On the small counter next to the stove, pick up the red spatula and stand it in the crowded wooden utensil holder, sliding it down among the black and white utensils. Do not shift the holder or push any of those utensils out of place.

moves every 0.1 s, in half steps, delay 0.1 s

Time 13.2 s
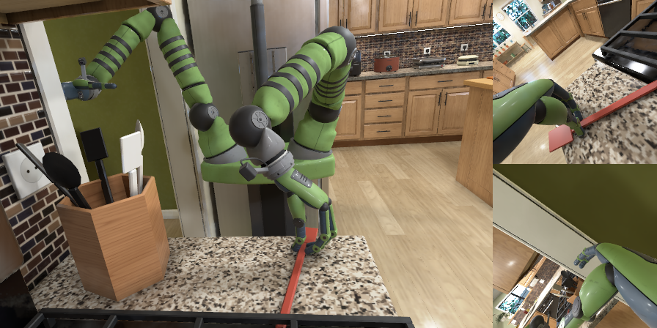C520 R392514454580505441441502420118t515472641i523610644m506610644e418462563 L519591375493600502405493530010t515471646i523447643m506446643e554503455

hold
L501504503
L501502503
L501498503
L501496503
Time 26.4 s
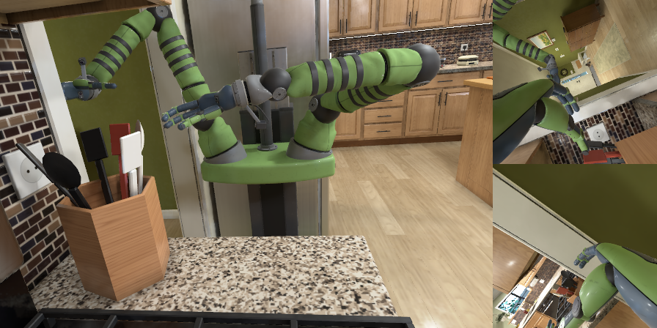C520 R392514454580505441441502420118t515472641i523610644m506610644e418462563 L456535419426520435566502425060t515497645i523422644m506422644e606519455

hold
hold
hold
hold
hold
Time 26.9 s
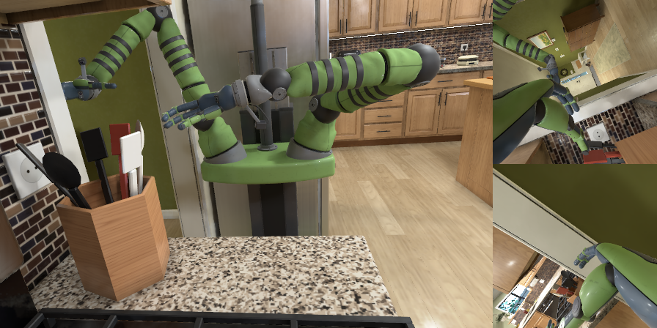C520 R392514454580505441441502420118t515472641i523610644m506610644e418462563 L456535419426520435566502425060t515497645i523422644m506422644e606519455

done
